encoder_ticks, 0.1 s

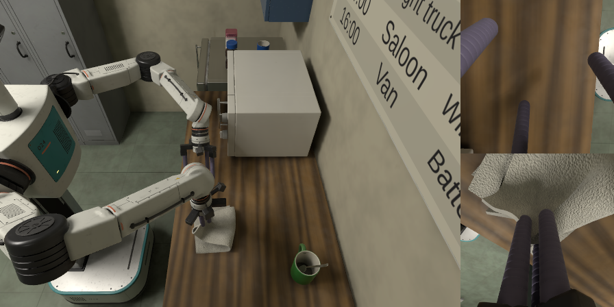R joints 119 37 53 95 87 82 112, 644 -192 931, 3 0 -100, 100 3 3, 12. L joints 85 40 93 97 -55 -75 -1, 622 18 930, 2 -53 -85, -97 -22 12, 110. Torso joints 704. Camera 725 -676 1842, 1 66 -75, 100 -1 0
3399,2463,2649,3124,3041,2983,3320,12,3016,2505,3109,3155,1420,1194,2032,110,704

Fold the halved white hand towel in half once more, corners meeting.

3404,2458,2652,3113,3044,2990,3311,7,3016,2506,3109,3155,1420,1194,2032,110,704
